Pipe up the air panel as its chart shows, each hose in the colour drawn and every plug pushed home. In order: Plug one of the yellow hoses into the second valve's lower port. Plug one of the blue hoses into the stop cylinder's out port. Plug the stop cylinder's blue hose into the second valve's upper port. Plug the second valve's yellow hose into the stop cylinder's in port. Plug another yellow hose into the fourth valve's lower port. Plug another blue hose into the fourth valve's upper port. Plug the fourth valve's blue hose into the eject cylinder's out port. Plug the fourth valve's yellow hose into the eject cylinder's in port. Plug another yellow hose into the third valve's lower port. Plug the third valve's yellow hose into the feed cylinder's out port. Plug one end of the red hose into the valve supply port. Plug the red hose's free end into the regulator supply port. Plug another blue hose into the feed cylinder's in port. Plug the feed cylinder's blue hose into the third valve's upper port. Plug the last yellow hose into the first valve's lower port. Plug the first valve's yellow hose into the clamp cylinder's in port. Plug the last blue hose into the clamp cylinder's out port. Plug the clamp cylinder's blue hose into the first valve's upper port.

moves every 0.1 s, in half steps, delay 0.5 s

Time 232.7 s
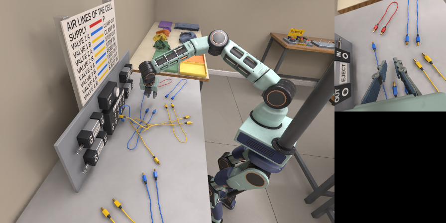C539 R485657487505585553599500490025e560567469

R500484500500492500500
R500466498500482500500
R500446496500466500500
R501438494500454500500e557444522
R503446488500444500500e567446529
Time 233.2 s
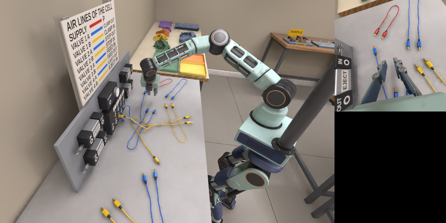C539 R485656491505585553600500490025e562567471

R506464483498438500500e571454529
R506476479498438500500e571462528
R506480477500436500500e569470529
R505482475500436498500e570480531
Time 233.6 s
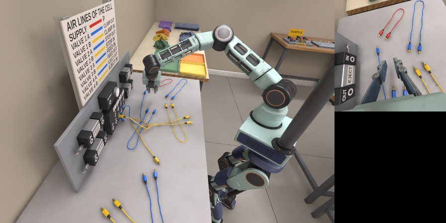C539 R485650490498585553600500504025e567560473

R505482475498436498500e570490533
R503482475498436500500e568498533
R501484476498436500500e560508536
R495488470498436498500e548524539
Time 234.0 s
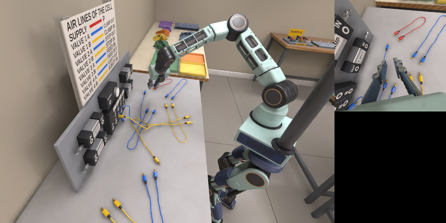C539 R486640486472584545585500552025e586548480

R487488469500438500500e532540539
R480490466500436500500e520552540
R476490464500434500500e504564540
R472494463500434500500e488574536
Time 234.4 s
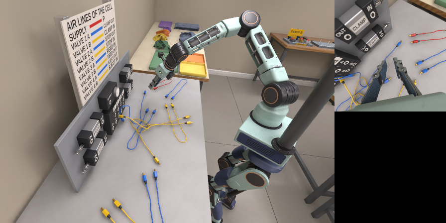C539 R487636481454585527551500586025e600547487

R470496461498436500500e475578529
R469494459498436500500e460576518
R469494459500434500500e448570506
R469496459500434500500e435562493
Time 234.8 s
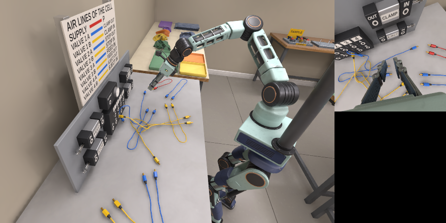C539 R485634475447585507512500599025e604554493

R467494459500436502500e426554482
R470494463500440502500e427540472
R474496469502448502500e430528465
R481496476502462500500
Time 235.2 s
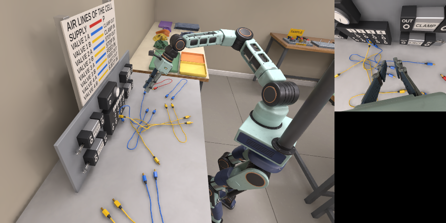C539 R478632465452585478459501591025e596574499

R488498485500476500500
R495500494
hold
hold
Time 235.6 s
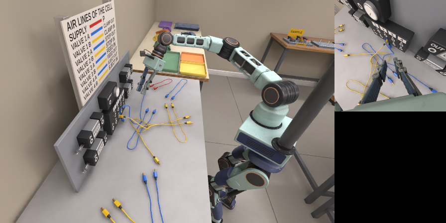C539 R472631457467585458423501563025e580583494

hold
R489506491500498500497
R478516482500498500497
R467526471500498500497
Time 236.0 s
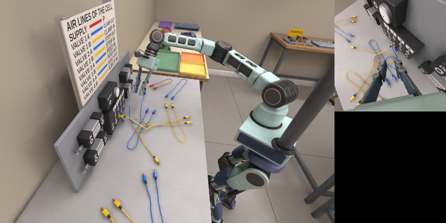C539 R469630454473585454414501551025e575584490

R460528468
R460530468
R465532470
R475532477502500502500e476524482
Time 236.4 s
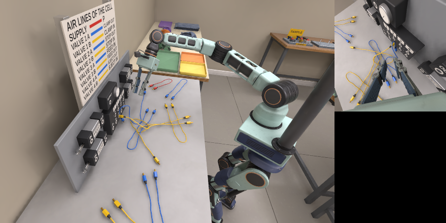C539 R468631453474585454413500550024e573585489

R484530482e485520490
R490526485
R495520488
R497512494
